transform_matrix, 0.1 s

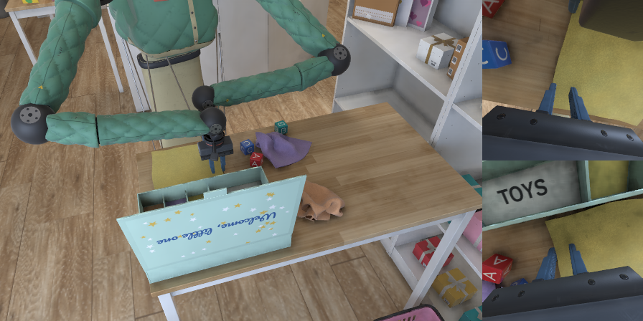R 577 -51 35, 0 0 -100, -15 -99 0, 25. L 452 -28 38, 0 0 -100, -15 -99 0, 26. Base. Camera 1492 -335 962, -67 28 -68, 42 91 -4
right matrix: 0.989 -0.150 -0.005 0.577 -0.150 -0.989 -0.001 -0.051 -0.005 0.001 -1.000 0.035; gripper: 0.025
left matrix: 0.988 -0.152 0.004 0.452 -0.152 -0.988 0.002 -0.028 0.004 -0.003 -1.000 0.038; gripper: 0.026
base: 0.000 0.000 0.000

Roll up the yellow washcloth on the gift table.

right matrix: 0.989 -0.150 -0.005 0.579 -0.150 -0.989 -0.001 -0.052 -0.005 0.001 -1.000 0.026
left matrix: 0.988 -0.152 0.004 0.451 -0.152 -0.988 0.002 -0.026 0.004 -0.003 -1.000 0.027
